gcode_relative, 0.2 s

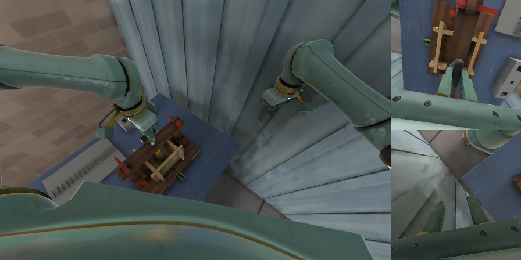R 473 -199 232, 0 0 -100, -57 82 0, 45. L 311 201 248, 0 0 -100, 50 87 0, 15. Base. Camera 118 12 612, 54 9 -84, 17 -99 0

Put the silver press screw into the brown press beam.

T2 G91 G1 X-0.3 Y-1.0 Z-5.2 A0.0 B0.0 C0.0 S6.3
